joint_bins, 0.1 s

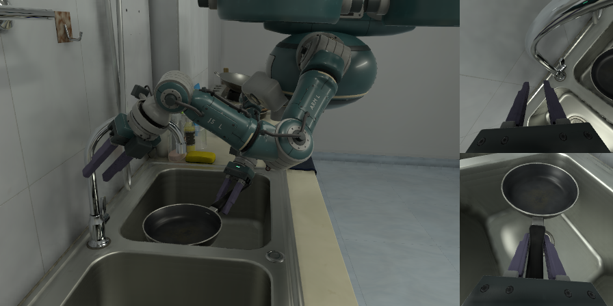R joints 45 14 -110 97 -4 -45 -112, 251 101 818, 39 58 -72, 83 -56 0, 28. L joints 22 47 13 90 55 -79 122, 452 408 1045, 69 -10 -72, -58 -67 -46, 30. Torso joints 628. Camera 152 1007 1318, 8 -94 -34, -100 -9 2

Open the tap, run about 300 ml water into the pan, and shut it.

128 128 128 127 128 128 128 3 128 128 128 128 128 128 128 95 129
